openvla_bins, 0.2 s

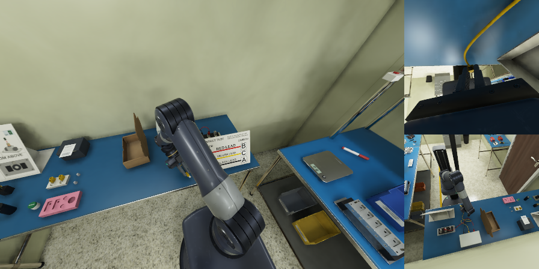R -90 213 751, 52 83 18, 65 -53 54, 13. Base. Camera 737, 0 -68 -74

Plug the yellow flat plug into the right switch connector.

122 103 123 127 107 138 0 128 128 128
